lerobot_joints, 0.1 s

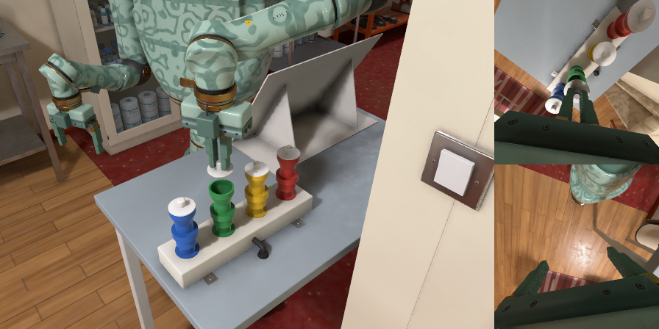R joints 2 -2 3 120 69 -160 67, 332 -250 33, 0 0 -100, 0 100 0, 110. L joints 107 42 -112 93 126 -91 74, 505 243 219, 0 0 -100, 3 100 0, 13. Torso joints 389. Base. Camera 1072 511 675, -75 -28 -60, -35 94 -1
{"right_j1.pos": 1.8, "right_j2.pos": -2.4, "right_j3.pos": 3.2, "right_j4.pos": 120.3, "right_j5.pos": 68.5, "right_j6.pos": -160.5, "right_j7.pos": 66.6, "right_grip.pos": 100, "left_j1.pos": 106.9, "left_j2.pos": 42.4, "left_j3.pos": -111.5, "left_j4.pos": 93.2, "left_j5.pos": 125.5, "left_j6.pos": -91.4, "left_j7.pos": 73.6, "left_grip.pos": 12, "t1.pos": 389.0, "forward.pos": 0.0, "left.pos": 0.0, "turn_left.pos": 0.0}

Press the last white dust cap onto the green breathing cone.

{"right_j1.pos": 1.8, "right_j2.pos": -2.4, "right_j3.pos": 3.3, "right_j4.pos": 120.2, "right_j5.pos": 68.6, "right_j6.pos": -160.5, "right_j7.pos": 66.5, "right_grip.pos": 100, "left_j1.pos": 105.9, "left_j2.pos": 42.3, "left_j3.pos": -111.6, "left_j4.pos": 93.1, "left_j5.pos": 124.2, "left_j6.pos": -90.4, "left_j7.pos": 73.6, "left_grip.pos": 6, "t1.pos": 389.0, "forward.pos": 0.0, "left.pos": 0.0, "turn_left.pos": 0.0}
